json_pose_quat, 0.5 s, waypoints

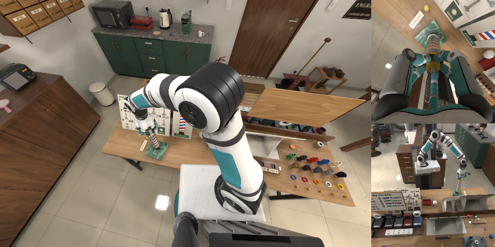R 373 422 286, 0 0 -100, -35 -94 0, 25, tips 0 -21 144, 18 -10 144, 13 16 144, -9 19 144, -20 -7 144. Base. Camera 10 191 936, 54 2 -84, 3 -100 0
{"arm": {"position": [0.373, 0.422, 0.286], "rotation": [0.002, -0.984, 0.177, -0.001], "gripper": 0.025, "thumb": [0.000, -0.021, 0.144], "index": [0.018, -0.010, 0.144], "middle": [0.013, 0.016, 0.144], "ring": [-0.009, 0.019, 0.144], "little": [-0.020, -0.007, 0.144]}, "base": [0.000, 0.000, 0.000]}

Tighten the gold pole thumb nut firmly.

{"arm": {"position": [0.374, 0.421, 0.282], "rotation": [0.002, -0.979, -0.206, 0.000], "gripper": 0.030, "thumb": [0.000, -0.023, 0.143], "index": [0.021, -0.009, 0.144], "middle": [0.015, 0.018, 0.144], "ring": [-0.010, 0.021, 0.143], "little": [-0.023, -0.006, 0.144]}}
